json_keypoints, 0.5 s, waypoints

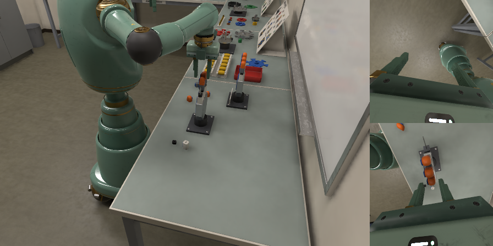R 341 -370 252, 0 -1 -100, 87 -50 0, 36. L 292 437 304, 0 0 -100, 0 -100 0, 110. Base. Camera 46 -1212 711, 21 76 -61, 97 -26 0
{"right": {"points": [340.7, -368.5, 372.0, 316.4, -355.4, 251.9, 365.2, -383.6, 252.2]}, "left": {"points": [292.7, 437.5, 424.2, 292.3, 372.4, 304.2, 292.4, 502.4, 304.2]}, "base": [0.0, 0.0, 0.000]}

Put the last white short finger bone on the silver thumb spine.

{"right": {"points": [341.1, -369.3, 408.8, 316.4, -356.3, 288.7, 365.3, -384.5, 288.9]}, "left": {"points": [292.8, 437.6, 424.1, 292.4, 372.5, 304.2, 292.5, 502.5, 304.1]}}
